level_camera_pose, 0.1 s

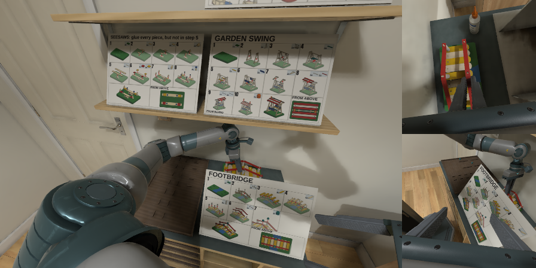R 271 397 122, -53 71 47, 66 0 75, 113. L 215 631 534, 31 95 -6, -21 1 -98, 11. Base. Head 42 36. Camera 741, 0 59 81, 100 0 0
R568599281447571547566500575113 L554658384531595494479501402011 B500500500 E500500

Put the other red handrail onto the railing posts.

L554658384532595494479501402007
